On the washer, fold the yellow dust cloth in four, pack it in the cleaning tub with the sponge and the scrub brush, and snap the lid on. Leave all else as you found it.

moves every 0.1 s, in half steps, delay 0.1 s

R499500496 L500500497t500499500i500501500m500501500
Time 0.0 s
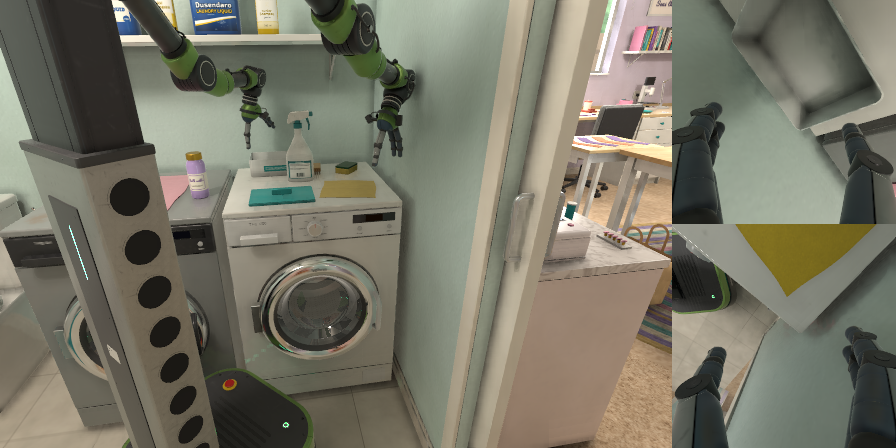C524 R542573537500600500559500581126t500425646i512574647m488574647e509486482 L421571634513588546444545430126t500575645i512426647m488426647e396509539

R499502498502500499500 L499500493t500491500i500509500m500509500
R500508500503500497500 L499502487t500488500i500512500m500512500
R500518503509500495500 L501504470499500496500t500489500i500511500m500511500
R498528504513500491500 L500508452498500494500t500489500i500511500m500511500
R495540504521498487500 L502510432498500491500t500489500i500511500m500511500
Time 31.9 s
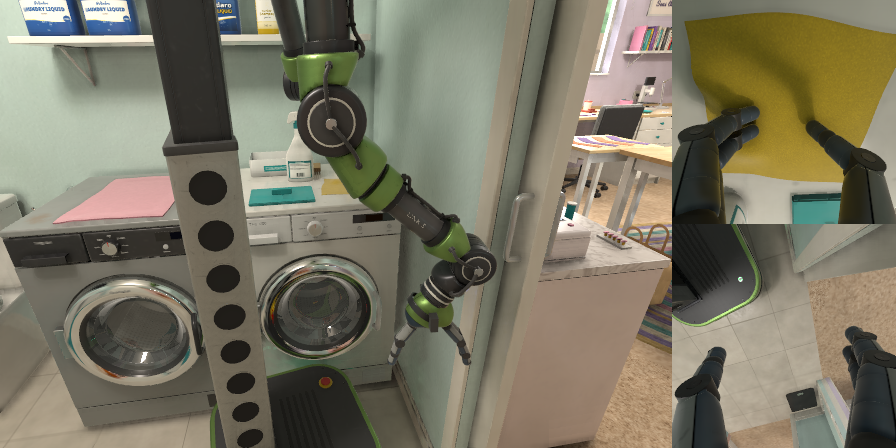C524 R546641390508600499600492498126t500425646i512574647m488574647e500523392 L512606582500600499501499400050t500533645i512466646m488466646e479516528

hold
Lt500502500
hold
Li500502501m500502501
L499504496
L499500496
L498498494500500500500m500502500
L498496494i500501500
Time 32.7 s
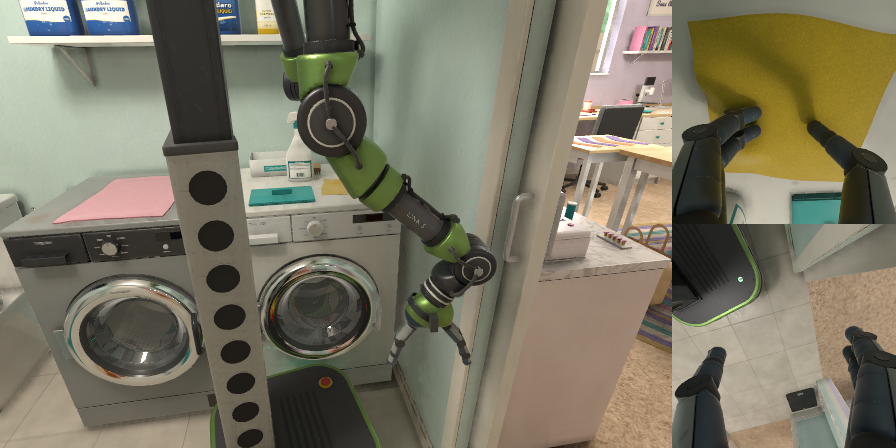C524 R546641390508600499600492498126t500425646i512574647m488574647e500523392 L512606582500600499501499400050t500534645i512468647m488467647e479516528

L499496496i500500499m500500499
Li500499499
L500500497m500499500
Li500499500
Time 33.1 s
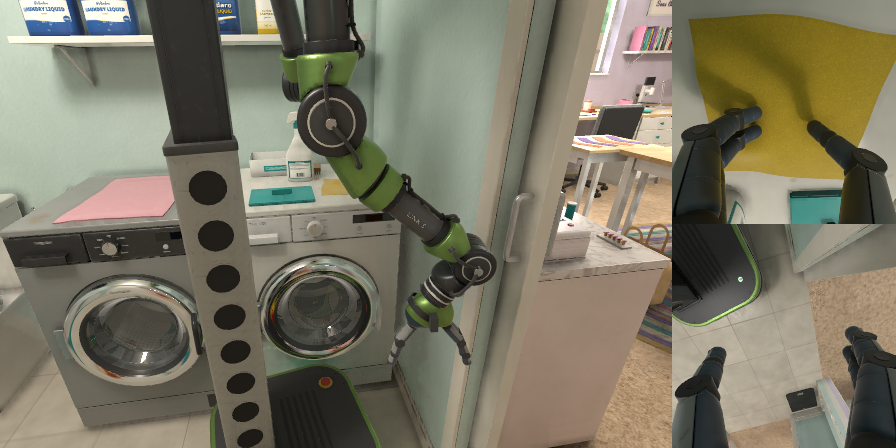C524 R546641390508600499600492498126t500425646i512574647m488574647e500523392 L512605581500600499501499400050t500534645i512467646m488468646e479517527

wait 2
L499504496t500509500i500491500m500491500
L496504493t500517500i500483500m500483500
Li500484500m500484500
L498504494t500510500
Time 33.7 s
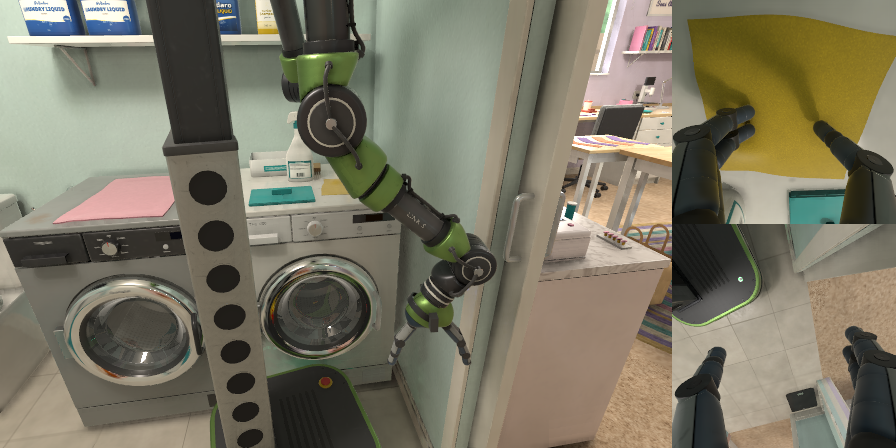C524 R546641390508600499600492498126t500425646i512574647m488574647e500523392 L512605580500600499501499400077t500548645i512454647m488454647e478517526

L497506497
Li500498500
L499510498
L500510500
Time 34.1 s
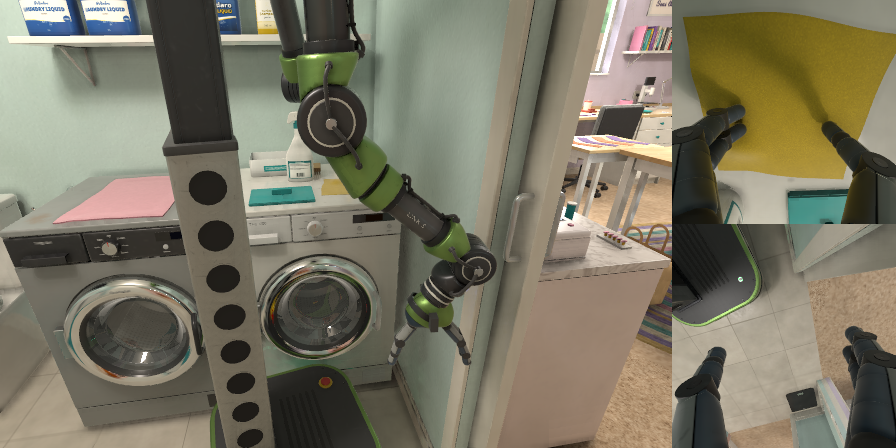C524 R546641390508600499600492498126t500425646i512574647m488574647e500523392 L512605580500600499501499400084t500551645i512450647m488450647e478517526

L500512500
L500512500
hold
L499510498m500499500
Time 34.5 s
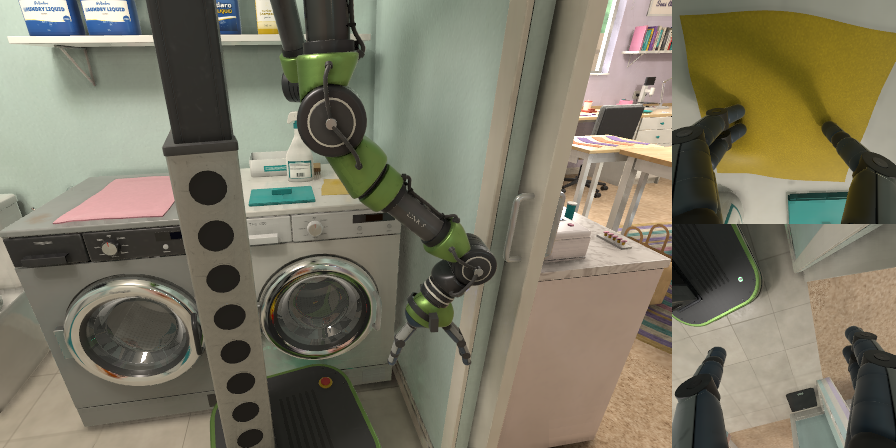C524 R546641390508600500600492498126t500425646i512574647m488574647e500523392 L512606580500600499501499400084t500551645i512450647m488450647e478517526

L499510498500500500500
hold
Lm500498500
Li500499500
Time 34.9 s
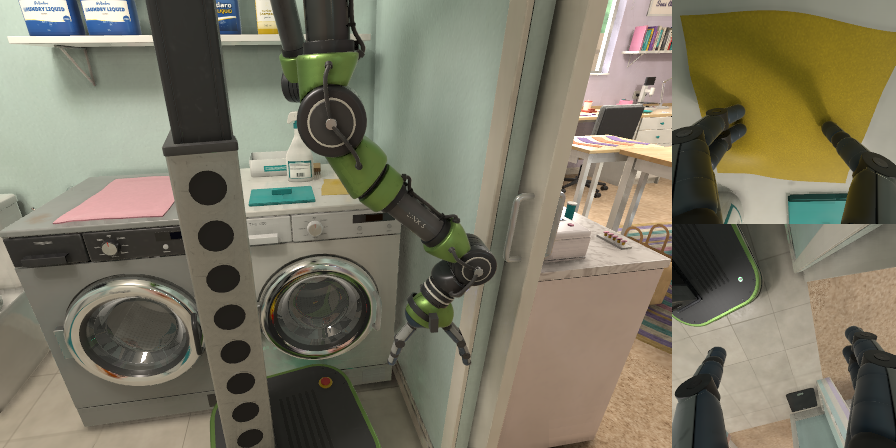C524 R546641390508600500600492498126t500425646i512574647m488574647e500523392 L512607580500600500502500400084t500551645i512450646m488450646e478517526

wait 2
Lt500497500i500502500m500502500
Lt500490500i500508500m500508500
Lt500483499i500513500m500513500
Lt500483499i500514500m500514500
Lt500489499i500512500m500512500
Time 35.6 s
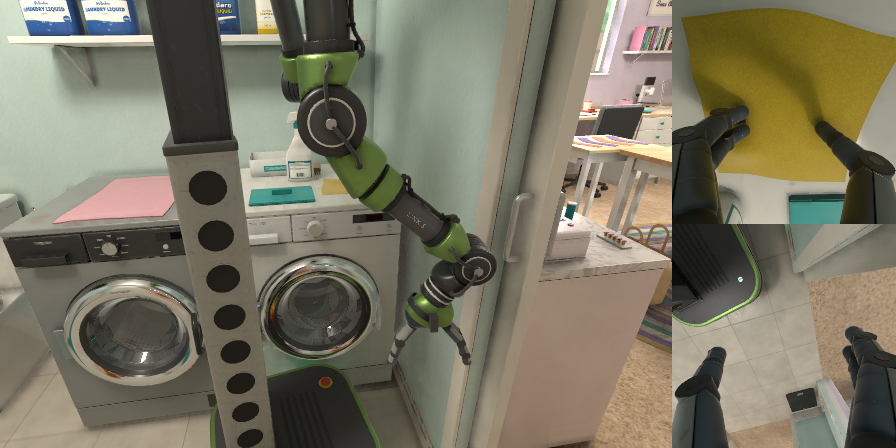C524 R546641390508600500600492498126t500425646i512574647m488574647e500523392 L512607581500600500502500400062t500537645i512458646m488459646e478517526

Lt500494500i500510500m500510500
hold
Li500505500m500505500
Li500504500m500504500
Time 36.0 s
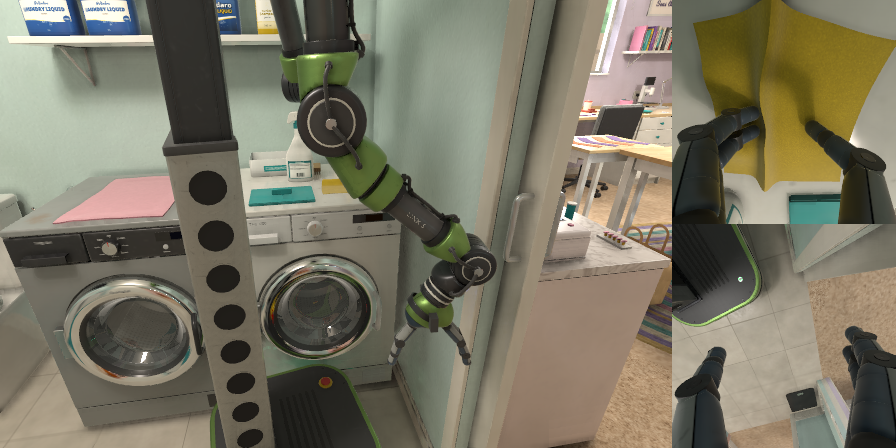C524 R546641390508600500600492498126t500425646i512574647m488574647e500523392 L512607580500600500502500400047t500531645i512467646m488468646e478517526

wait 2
Lt500501501i500500501m500500501
Lt500506501i500495501m500495501
Lt500511501i500490501m500490501
Lt500512500i500489500m500489500
Lt500510499i500489500m500488500
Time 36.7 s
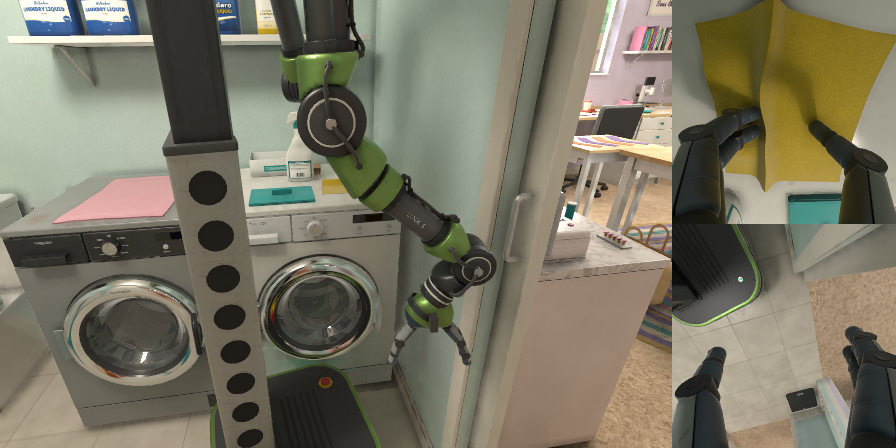C524 R546641390508600500600492498126t500425646i512574647m488574647e500523392 L512606580500600500501500400060t500540646i512463646m488463646e478517526

Lt500507499i500490500m500490500
Lt500502500m500492501
Li500493500m500493500
Li500495501m500495501
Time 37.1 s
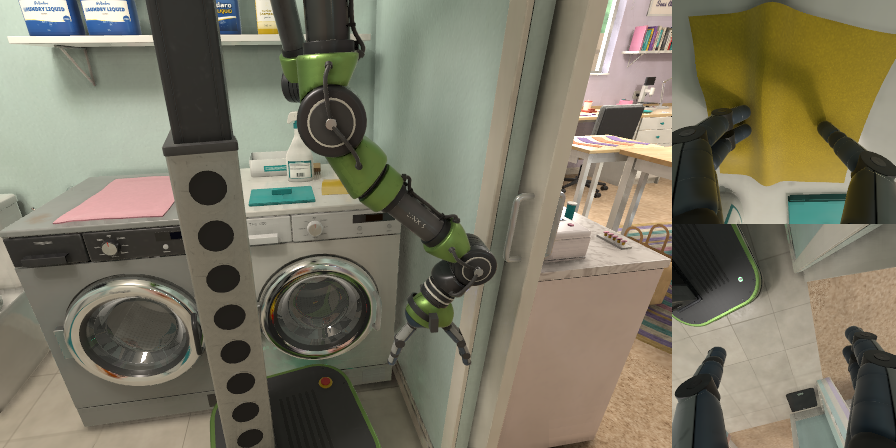C524 R546641390508600500600492498126t500425646i512574647m488574647e500523392 L512607580500600500501500400074t500546645i512454646m488455646e478517526

Lt500499500
Lt500497500i500502501m500502501
Lt500493500i500507500m500507500
Lt500490499i500510499m500511499
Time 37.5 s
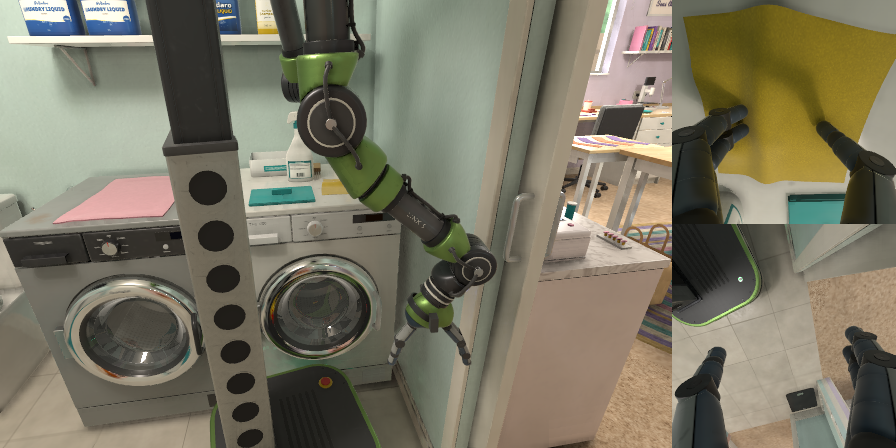C524 R546641390508600500600492498126t500425646i512574647m488574647e500523392 L512607580500600501501501400072t500543645i512454647m488454647e478517526

Lt500502500i500503500m500502500
hold
Lt500504501i500502501m500501501
Lt500499500
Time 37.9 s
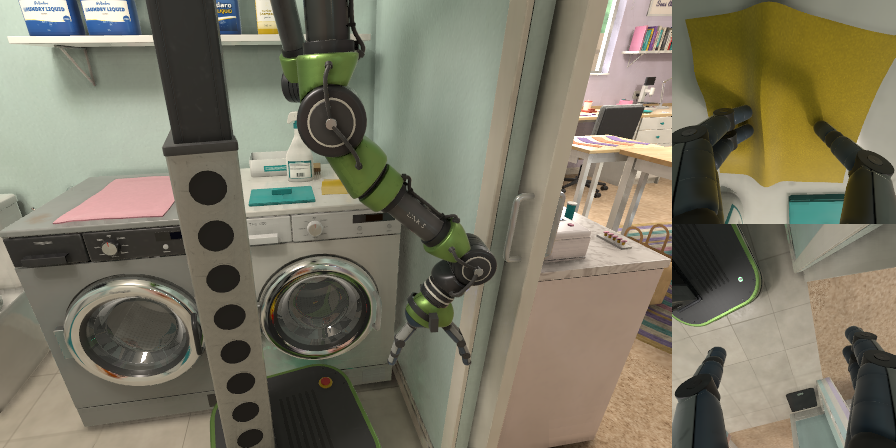C524 R546641390508600500600492498126t500425646i512574647m488574647e500523392 L512607580500600500501500400068t500544646i512458646m488459646e478517526

Lt500496499m500503500
Lt500492499i500506500m500506500
Lt500489499i500509500m500509500
Lt500492500i500508500m500507500
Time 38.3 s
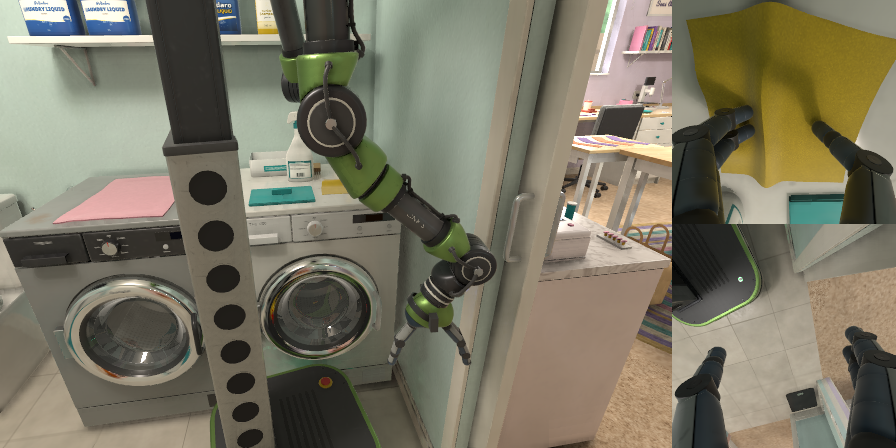C524 R546641390508600500600492498126t500425646i512574647m488574647e500523392 L512607581500600501502501400057t500536645i512461646m488462646e478517526

Lm500506500
Lt500498500i500505500m500505500
hold
hold
hold
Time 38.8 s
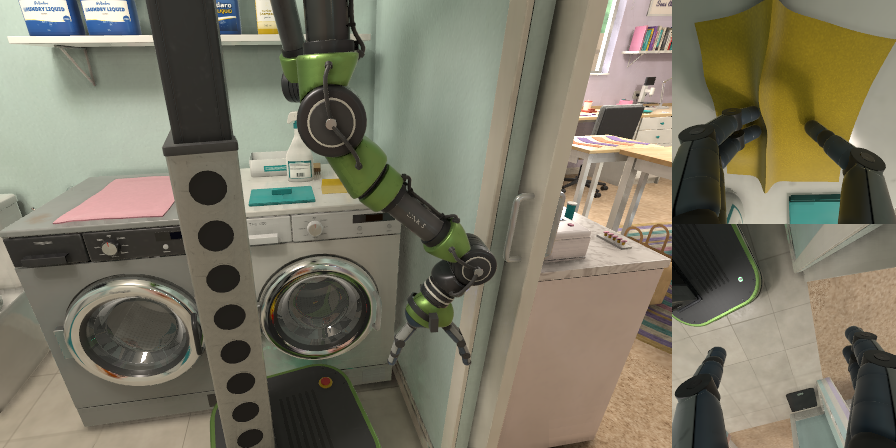C524 R546641390508600500600492498126t500425646i512574647m488574647e500523392 L512607581500600500502500400046t500531645i512467646m488468646e478517526

Lt500498500i500503500m500502500
Lt500495500i500505500m500505500
Lt500493499i500507499m500507499
Lt500493498i500507499m500507499
Lt500494498i500507499m500507499
Lt500495499i500506500m500505500
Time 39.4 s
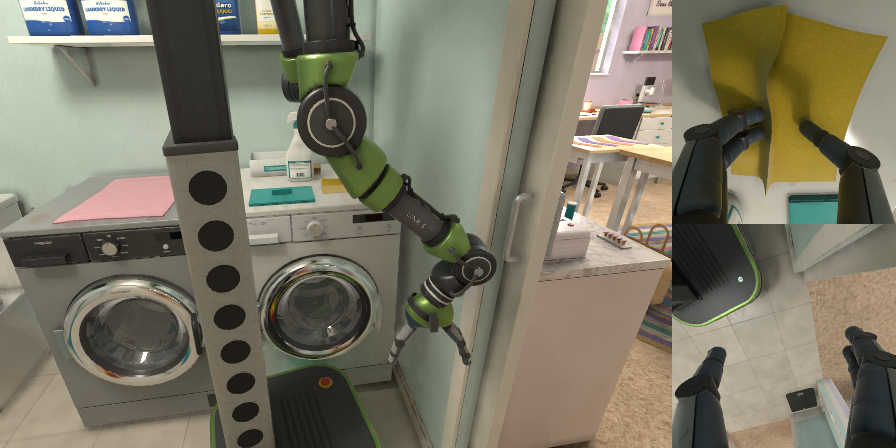C524 R546641390508600499600492498126t500425646i512574647m488574647e500523392 L512607580500600500501500400032t500524643i512474645m488475645e478517526

Lt500496500m500504500
Lt500496500i500504500m500504500
Lt500496500i500504500m500504500
Li500505500m500505500
